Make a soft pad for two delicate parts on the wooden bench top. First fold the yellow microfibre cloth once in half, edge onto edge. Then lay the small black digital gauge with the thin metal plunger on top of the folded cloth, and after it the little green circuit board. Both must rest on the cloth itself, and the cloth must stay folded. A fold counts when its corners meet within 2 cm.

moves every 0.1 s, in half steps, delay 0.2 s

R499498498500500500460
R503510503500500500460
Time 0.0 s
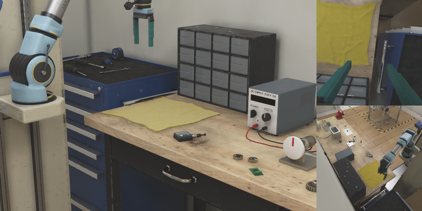C516 R484590778499600500435500576080e432505709

R512528509500500500460
R521552516500498500460
R527570522
R533586526
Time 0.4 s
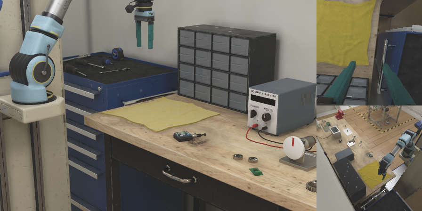C516 R485594780499600499435500576057e433506710

R537594531502498499500
R538598533
R538598533501498497500
R536594529
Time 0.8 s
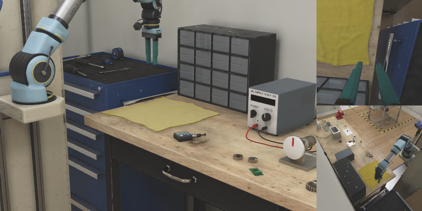C516 R493613786499600500434500575030e442515718

R534586528502498499500
R527570522
R521552516
R512530509
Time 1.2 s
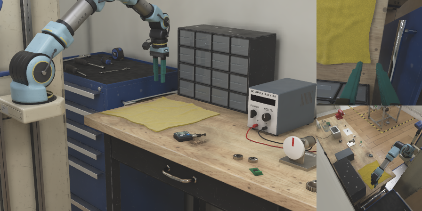C516 R500633793499600500433500574030e451529728

hold
R500498500
R500496500
hold
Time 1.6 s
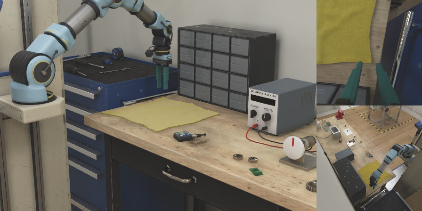C516 R503639795500600500433500574030e454535731

R500508500
R503524501
R504536501
R502540499
R502536499
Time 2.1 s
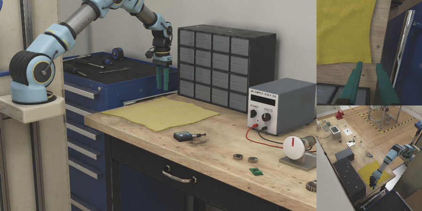C516 R503642795500600500433500574030e455536732

R500528500
R500520500
R499514498
R499510498
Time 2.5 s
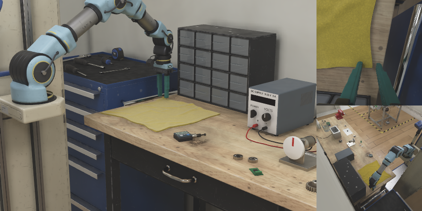C516 R503650795500600500433500574030e457541734

hold
hold
R499504498500500500494
hold
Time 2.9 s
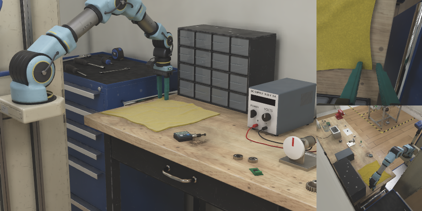C516 R503651795500600500433500574030e457541734

R497504499500500500494
hold
R496504499501500502494
hold
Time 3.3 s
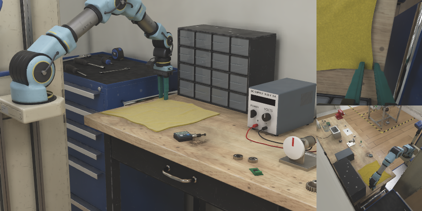C516 R504651795501600500433501574021e457541734

R497504499501500502495
hold
R498504501501500502497
hold
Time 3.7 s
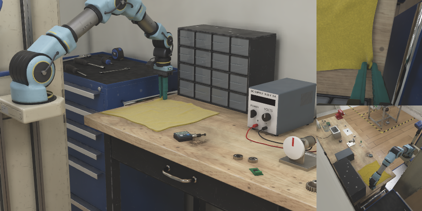C516 R504651795500600500433500574010e457541734

R497504499500500500497
hold
hold
hold
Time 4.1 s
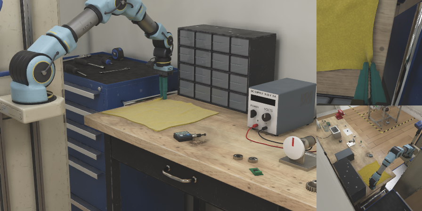C516 R504651795500600500433501574003e457541734

R502484495
R509460488501500502504
R520436478
R527422469502500499500
R535420462
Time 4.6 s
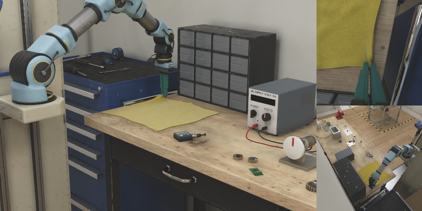C516 R505646793500600500433500574003e457539733

R543426455
R550434450
R553442447
R557458439499500498500
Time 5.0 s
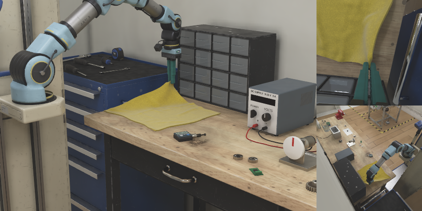C516 R515628784500600501433499574003e458531723

R562474435
R563492433
R565508432
R562526437
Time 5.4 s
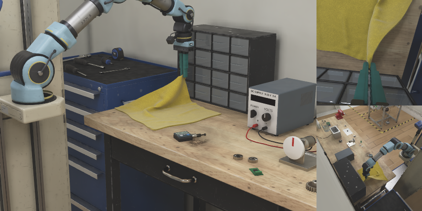C516 R526622772501600501433500574003e461529717

R557542441
R552552445
R546556449501500497500
R536548459
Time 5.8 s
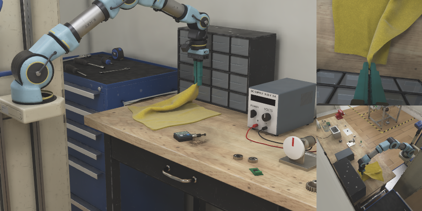C516 R539629759501600501433500574003e468534711

R526536471
R515518484
hold
hold
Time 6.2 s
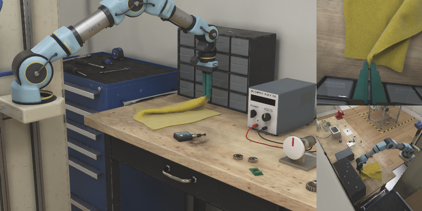C516 R547639751501600501433500574003e475541708

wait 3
R498496501
hold
R497496499
hold
